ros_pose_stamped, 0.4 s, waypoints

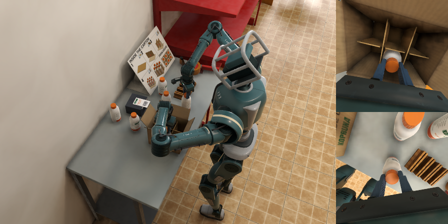R 362 -143 1002, 0 0 -100, 71 -71 0, 33. L 373 168 1014, -1 0 -100, -100 -1 1, 32. Base. Camera -48 1089 2432, 25 -58 -78, -92 -39 -1
right_pose: {position: {x: 0.3621, y: -0.1430, z: 1.0021}, orientation: {x: -0.923, y: -0.384, z: -0.003, w: 0.001}}
right_gripper: {position: 0.0333}
left_pose: {position: {x: 0.3726, y: 0.1681, z: 1.0137}, orientation: {x: 0.709, y: -0.705, z: -0.002, w: 0.003}}
left_gripper: {position: 0.0320}
base: {forward: 0.0000, left: 0.0000, turn_left: 0.000}

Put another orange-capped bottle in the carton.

right_pose: {position: {x: 0.3620, y: -0.1430, z: 1.0021}, orientation: {x: -0.923, y: -0.384, z: -0.003, w: 0.000}}
right_gripper: {position: 0.0112}
left_pose: {position: {x: 0.3727, y: 0.1675, z: 1.0121}, orientation: {x: 0.709, y: -0.705, z: -0.002, w: 0.003}}
left_gripper: {position: 0.0109}
base: {forward: -0.0001, left: 0.0002, turn_left: 0.000}
